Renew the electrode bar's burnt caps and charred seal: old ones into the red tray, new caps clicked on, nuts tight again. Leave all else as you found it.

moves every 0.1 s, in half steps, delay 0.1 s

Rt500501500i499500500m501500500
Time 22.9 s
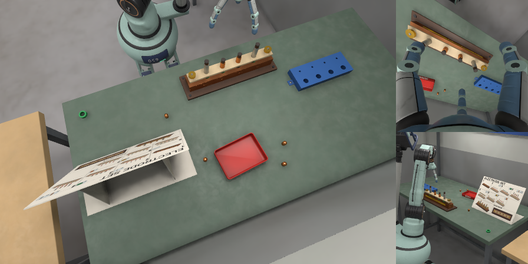C572 R530629391500600499595500532142t500418647i571541647m429541647e450563425

R500500500500506500500t500512500i490494500m510494500
R500498500500516500500
R500498500500514500500t500510499i491495499m509495499
R500498500500506500500t500507499i491495499m509495499
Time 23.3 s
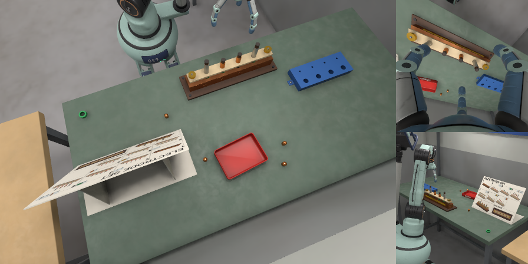C572 R530629391500600499597500525123t500430647i560535647m440535647e450563425

R500500500500502500500t500506500i490495500m510495500
Rt500505500i490494500m510494500
Rt500506500i489494500m511494500
Rt500507500i490494500m510494500
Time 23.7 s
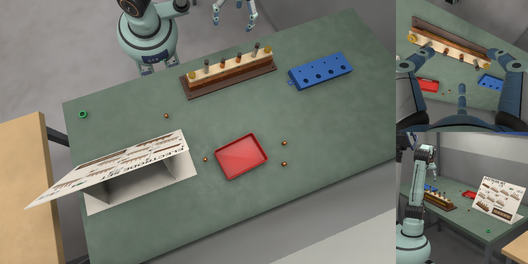C572 R530629391500600499597500524099t500438646i548528647m452528647e450563425

Rt500508500i490494500m510494500
Rt500509500i490494500m510494500
Rt500509500i490494500m510494500 B501502500
Rt500509500i490494500m510494500 B505507500
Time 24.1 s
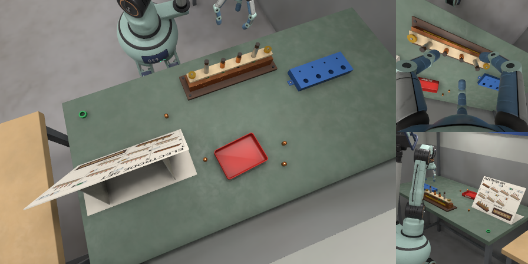C572 R530629391500600499597500524074t500449646i536521647m464521647e450563425

Rt500511500i490494500m510494500 B511514500
Rt500512500i489494500m511494500 B516520500
Rt500512500i491495500m509495500 B520526500
Rt500512500i495497500m505497500 B522530500
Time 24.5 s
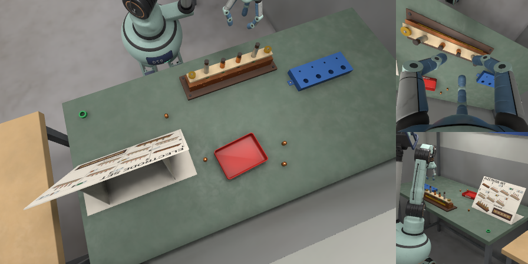C572 R538629388500600499597500524049t500461647i525515647m475515647e456563423

Rt500512500i497498500m503498500 B524533500
Rt500501500i496498499m503498499 B525533500
Rt500504498i490494496m510494496 B525533499
Rt500503499i497498499m503498499 B523530499
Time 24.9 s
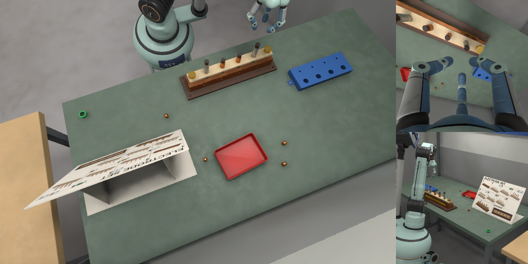C572 R557629381500600500597501524032t500471646i518511646m481511646e477563416

Rt500510498i493496497m507496497 B521528500
Rt500512496i490494494m511494494 B517523500
Rt500499501i503501501m498501501 B513518500
Rt500496503i509505504m491505504 B508511500
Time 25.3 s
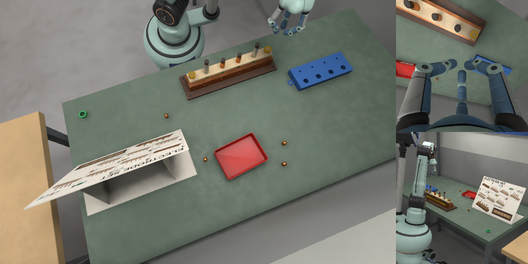C572 R570629377499600500597501524012t500481643i510506642m490506642e489563412

hold
hold
hold
hold
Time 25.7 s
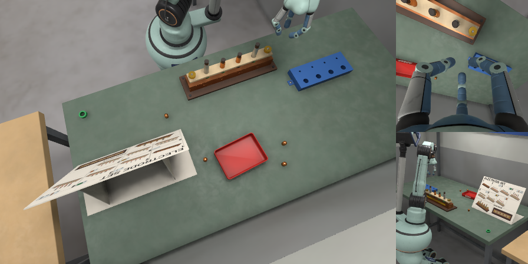C572 R570629377500600499597500524031t500476647i520511646m480512646e490563411

hold
hold
hold
R493504505500506500500
R486508508500512500500
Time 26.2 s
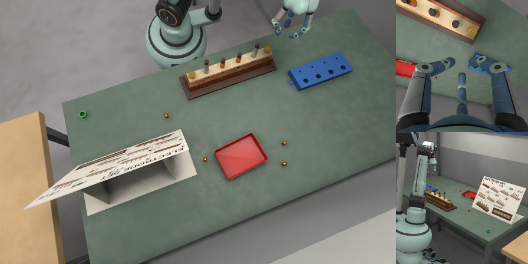C572 R570629377500600499597500523031t500476647i521512646m479512646e490563412

R476510515500518500500
R466516522500524500500
R461520526500528500500
R459520527502530499500
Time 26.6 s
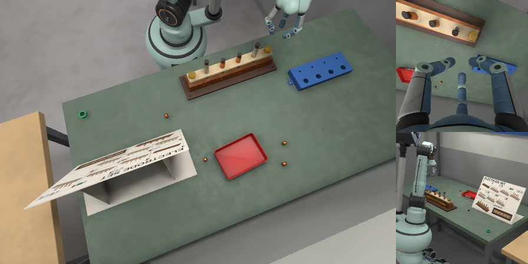C572 R564632381500600499600500508031t500476647i521512646m479512646e483561415

R464524522502532499500
R469532518500530500500
R478542514501518502500
R486548508
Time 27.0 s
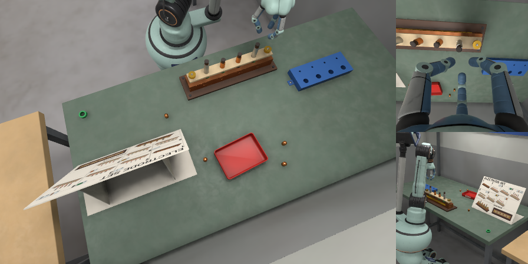C572 R557638385500600499599500485031t500476647i521512646m479512646e477560417

R493544503
R498532501
R500516500
hold
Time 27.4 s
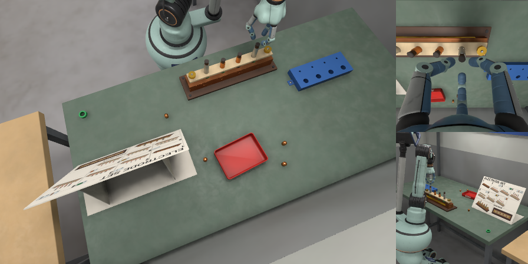C572 R556647386500600500599500485031t500476647i521512646m479512646e478560417

hold
hold
R498510501
R498522501
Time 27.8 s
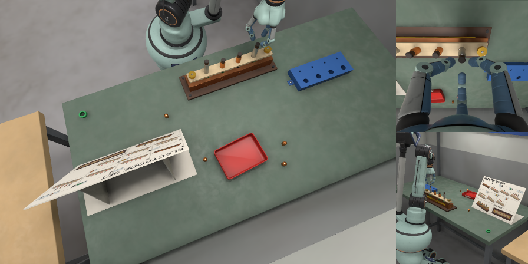C572 R555648386500600500599500485031t500476647i521512646m479512646e478560417

R497528499
R499530498
R500528500
R500520500
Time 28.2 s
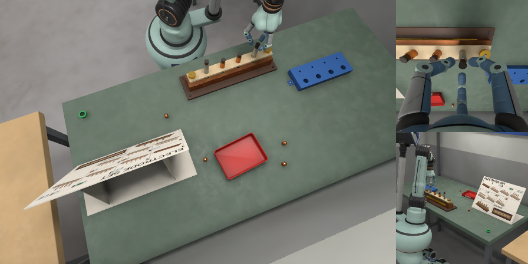C572 R555653386500600500599501485031t500476647i521512646m479512646e479560416

R498512501
hold
hold
Rt500506500i496498500m504498500
hold
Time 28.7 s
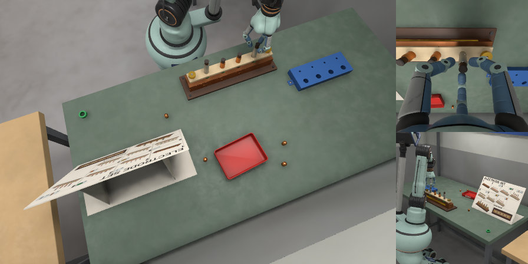C572 R555656386500600500599500485031t500477647i521512646m479512646e480560416

Rt500506500i496498500m504498500
Rt500506500i496498500m504497500
Rt500506500i496498500m504497500
Rt500506500i496498500m504497500
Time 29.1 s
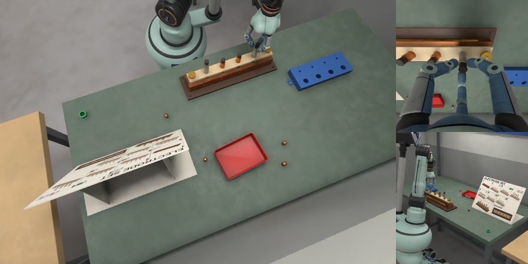C572 R555656386500600500599500485018t500485647i516509647m484509647e480560416

Rt500506500i496497500m505498500
Rt500501499i500500499m505498500
Rt500504498i496498498m503498498
R502500499t500510495i489494494m509494494
